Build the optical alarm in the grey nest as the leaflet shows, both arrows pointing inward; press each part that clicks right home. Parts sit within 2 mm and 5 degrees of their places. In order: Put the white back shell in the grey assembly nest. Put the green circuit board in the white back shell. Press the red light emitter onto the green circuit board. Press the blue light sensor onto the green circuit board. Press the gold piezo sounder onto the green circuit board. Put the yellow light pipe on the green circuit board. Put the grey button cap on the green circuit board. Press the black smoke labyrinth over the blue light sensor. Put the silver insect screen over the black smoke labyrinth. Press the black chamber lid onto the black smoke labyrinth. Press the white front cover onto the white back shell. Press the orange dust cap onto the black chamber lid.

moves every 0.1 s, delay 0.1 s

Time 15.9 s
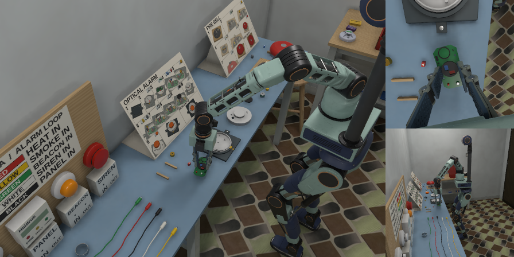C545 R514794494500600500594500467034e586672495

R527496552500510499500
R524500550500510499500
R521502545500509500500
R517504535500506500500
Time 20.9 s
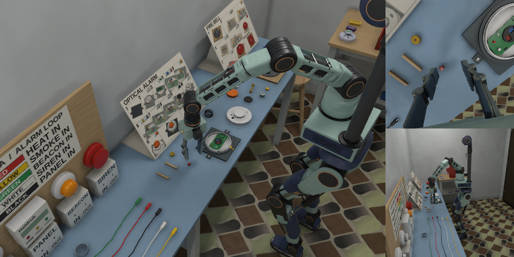C545 R503793504501600501587499549053e577677509

R494504496
hold
hold
R500500500500500500500
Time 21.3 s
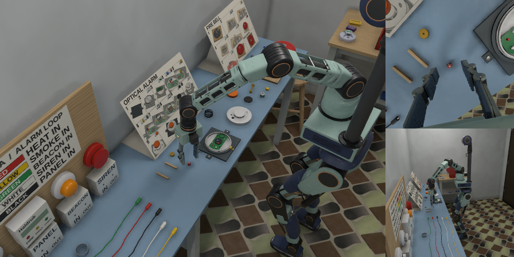C545 R500795501500600500586499551053e575680509

hold
hold
R500505500500491500475
R500510500500483500500
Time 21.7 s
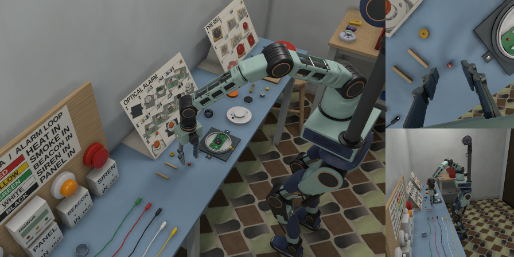C545 R500795501500600500586499551053e575680509

R500512500500482500500
R500512500500486500500
R500510500500492500500
R500509499
